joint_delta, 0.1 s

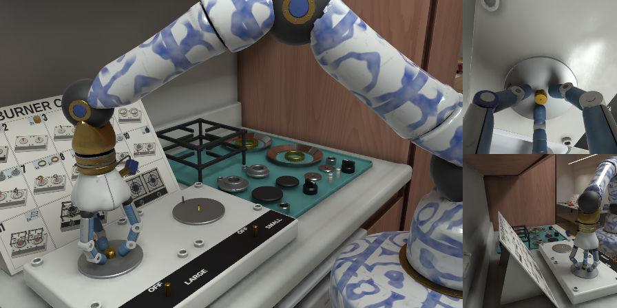R joints -32 44 6 77 -5 60 -132, 513 324 66, 0 0 -100, -99 17 0, 27, tips 0 -21 146, 18 11 146, -19 10 146. Torso joints 582. Base. Camera -48 649 472, 61 -70 -36, -76 -65 -2

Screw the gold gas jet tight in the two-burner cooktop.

R527503544500465501342492t500504500i496497500m504498500
